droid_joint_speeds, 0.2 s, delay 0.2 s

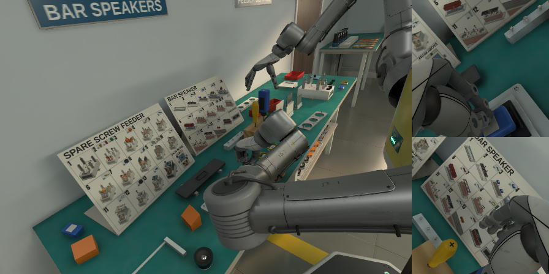R joints -1 147 -34 131 46 0 87, 481 -473 254, 0 0 -100, 100 0 0, 104, tips 9 -10 133, 25 112 135, 7 113 135, -11 113 131. L joints 73 18 -86 117 31 -87 95, 500 -148 58, 2 -1 -100, -93 37 -2, 0, tips 19 -52 131, 25 -58 136, 5 -41 127, -11 -44 62. Torso joints 623. Base. Camera 400 510 565, 32 -81 -49, -95 -30 -11

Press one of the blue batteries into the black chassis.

[0.00, 0.00, 0.00, 0.00, 0.00, 0.00, 0.00, 0.00, 0.000, 0.000, 0.000, 0.000, 0.000, 0.000, 0.000, 0.000, 0.000, 0.000, 0.000, 0.000, -0.01, -0.01, -0.01, 0.00, -0.02, -0.01, 0.01, 1.00, 0.000, -0.007, -0.007, -0.001, 0.007, -0.007, 0.000, 0.000, 0.000, 0.000, -0.006, -0.003, 0.000, 0.000, 0.000, 0.00]
